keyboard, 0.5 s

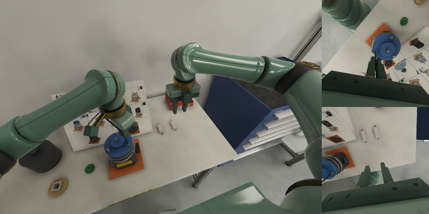R 75 369 343, 0 100 0, 96 0 29, 30. L -132 390 244, 1 100 0, -78 0 63, 4. Base. Camera 630, 0 72 70, 100 0 0

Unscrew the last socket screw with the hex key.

L> e5 x4
